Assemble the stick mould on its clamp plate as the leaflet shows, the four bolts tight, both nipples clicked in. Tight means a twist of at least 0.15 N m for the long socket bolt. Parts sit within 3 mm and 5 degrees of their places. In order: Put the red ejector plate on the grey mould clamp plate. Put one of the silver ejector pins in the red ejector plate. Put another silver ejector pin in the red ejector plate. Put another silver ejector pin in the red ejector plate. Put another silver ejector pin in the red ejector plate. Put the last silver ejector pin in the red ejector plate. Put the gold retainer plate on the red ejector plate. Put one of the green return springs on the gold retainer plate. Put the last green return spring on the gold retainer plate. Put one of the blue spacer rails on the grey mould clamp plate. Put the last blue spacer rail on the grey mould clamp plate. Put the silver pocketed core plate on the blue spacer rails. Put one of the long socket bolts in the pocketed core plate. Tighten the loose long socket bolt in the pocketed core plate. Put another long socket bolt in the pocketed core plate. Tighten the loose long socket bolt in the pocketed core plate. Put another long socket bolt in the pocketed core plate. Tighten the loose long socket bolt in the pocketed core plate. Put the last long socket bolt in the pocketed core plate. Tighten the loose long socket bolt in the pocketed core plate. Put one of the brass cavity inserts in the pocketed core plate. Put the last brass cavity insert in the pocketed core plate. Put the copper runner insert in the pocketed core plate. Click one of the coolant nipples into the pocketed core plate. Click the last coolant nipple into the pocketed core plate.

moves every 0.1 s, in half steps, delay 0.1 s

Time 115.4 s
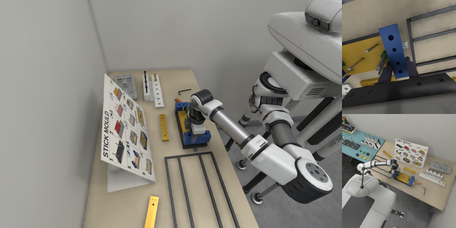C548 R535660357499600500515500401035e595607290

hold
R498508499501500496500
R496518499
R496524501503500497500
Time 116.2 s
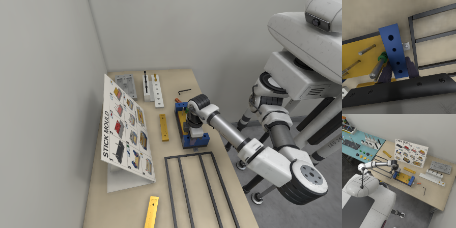C548 R534665357501600501515501401035e594610289

hold
hold
R500502500500500500514
R500502500500500500509
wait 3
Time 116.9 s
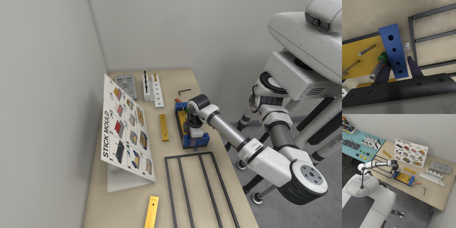C548 R534665357501600501515501401044e594610289

hold
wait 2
R502484501
R499464502
R495432503
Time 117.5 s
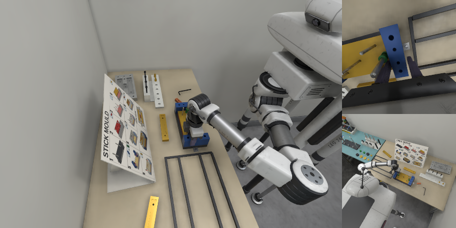C548 R534662358501600501515501401044e594608289

R485414509
R459418522
R430440539
R409472555
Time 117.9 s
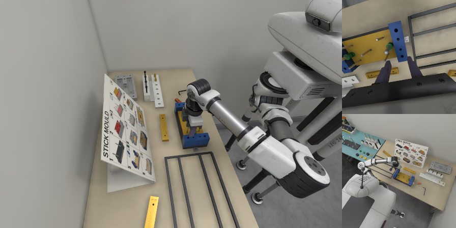C548 R527647362501600501515501401044e585600293

R406498558
R426526547
R451542530
R476544514
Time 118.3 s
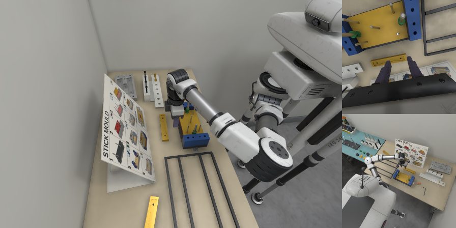C548 R512650371501600501515501401044e567599300

R490534506
R498518501
hold
hold
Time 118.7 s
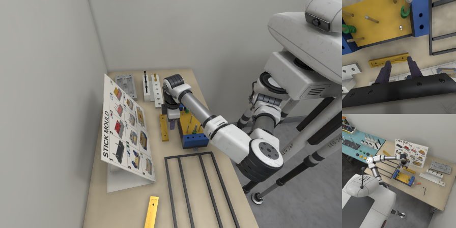C548 R511655372501600501515501401044e566601300

B500499500
B499496500
B498490500
B497482500
B497474500
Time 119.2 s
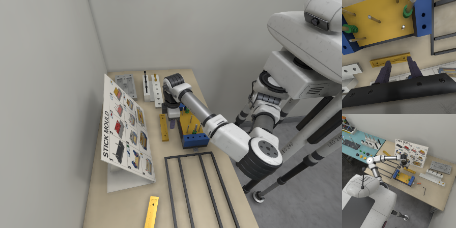C548 R511655375501600501515501401044e566601304

B496467500
B495462500
B494459501
B494457501
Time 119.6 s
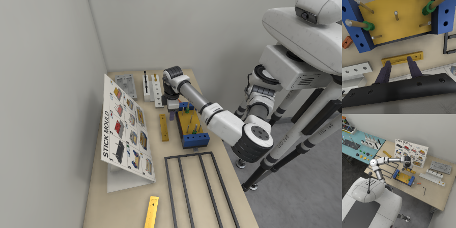C548 R510655390501600501515501401044e565601318

B494457500
B495459500
B495462500
B496467501
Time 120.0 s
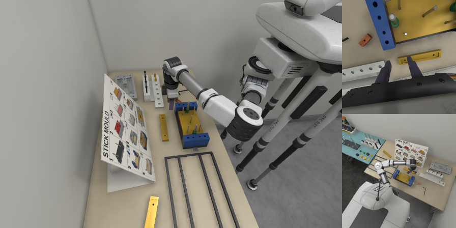C548 R509655407501600501515501401044e565601335

B496472500
B497479500
B498487500
hold
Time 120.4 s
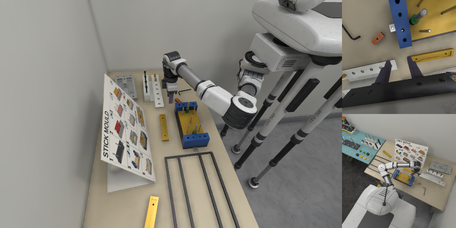C548 R509655416501600501515501401044e564601344

hold
hold
hold
hold
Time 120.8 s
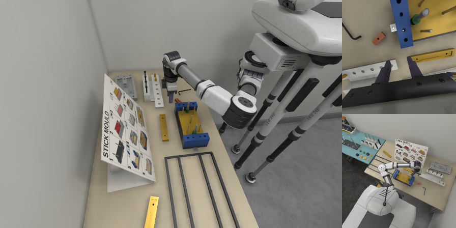C548 R509655415501600501515501401044e565601344

R497488503500494500504
R490476508500486500500
R467464522500470500500
R441462536500458500500
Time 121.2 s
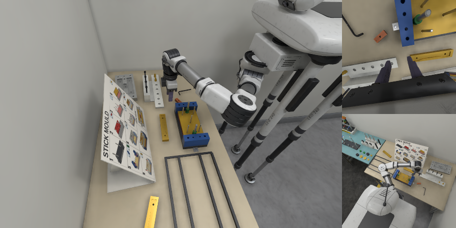C548 R507651417501600501525501403044e562598346

R418472551500450500500
R409486561500444500500
R404494564499442502500
R401498561499442502500
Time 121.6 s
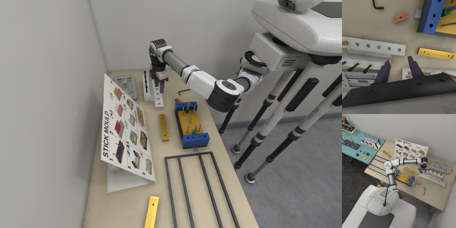C548 R489647429501600501559500419048e547593359

R400500558499442502500
R402502559499442502500
R401502561499442502500
R403502561499442502500
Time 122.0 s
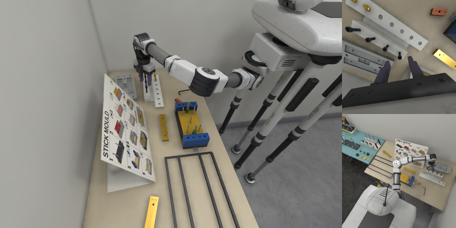C548 R469646441500600501586500448048e534593377

R402504559499442502500
R402504559499442502500
R402512559499442502500
R406524558499444502500
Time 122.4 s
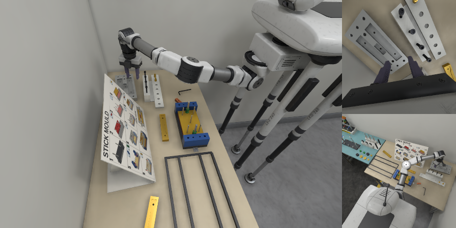C548 R450647453500600500599500486048e523595399

R422546545499446502500
R444562533499452502500
R469568515499462502500
R488560505499474502500
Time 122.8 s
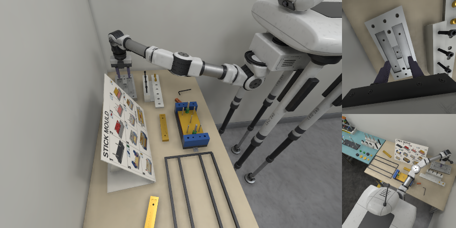C548 R438658460500600500598500519048e518604418

R499544498499486502500
R501526498
R501514498
R500508500
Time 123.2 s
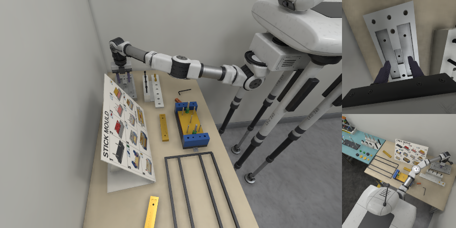C548 R438664460499600500597501525048e518606416

hold
hold
hold
R500516500
R500534500
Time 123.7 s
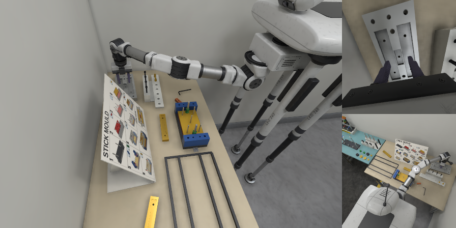C548 R438665460499600500597501525048e518607416

R501540498
R501532498498500499460
R501520498500500500460
R500512500500500500460
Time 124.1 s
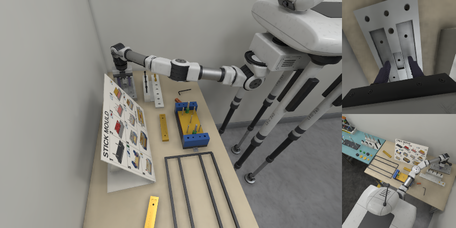C548 R438672460499600500597501525048e517610416

hold
hold
hold
hold
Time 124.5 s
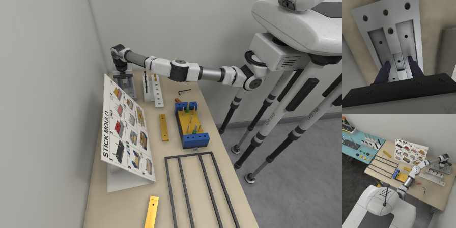C548 R438672459499600500597501525040e517610416

R500500500500500500461
hold
hold
R500478500
R501454498
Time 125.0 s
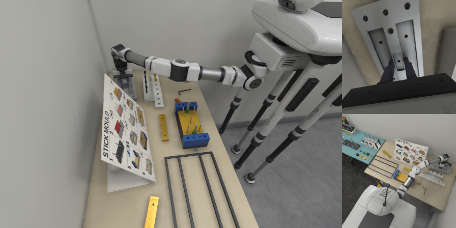C548 R438672459500600500597500525027e517610416

R501426498
R504410501
R503422503
R502456501
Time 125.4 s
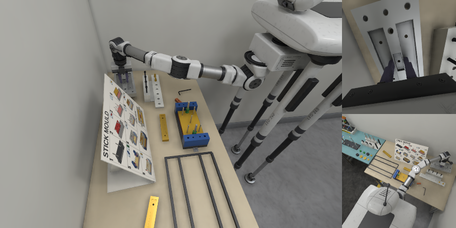C548 R438660459500600500597500525027e518604416

hold
hold
hold
hold
R502486501
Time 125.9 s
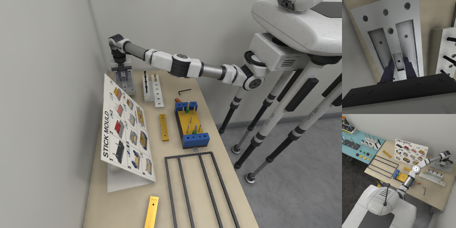C548 R438659459500600500597500525027e518604416

R504484501
hold
R504484499
hold
hold
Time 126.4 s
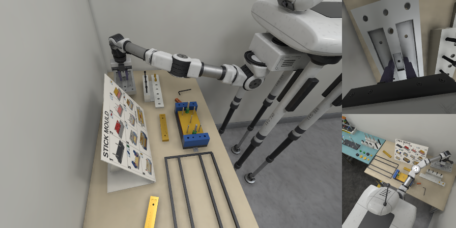C548 R438659459500600500597500525027e518604416

hold
R500472500
R501452498
R502418501
R504392501500502500500
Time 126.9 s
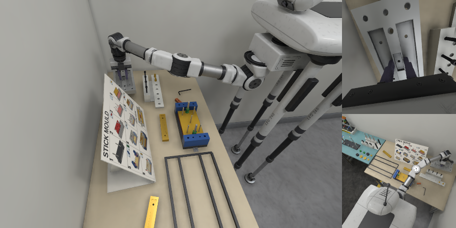C548 R438655459500600500597500525027e519601418

R504376499
R508378492499502502500
R532396473499502502500
R558416451
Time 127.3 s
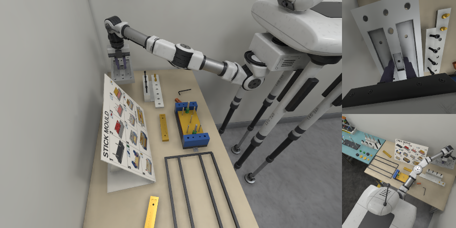C548 R439633458500600499597501524027e521591420

R587442428500502500500
R605460416
R619478411501504498500
R623488413e579482351
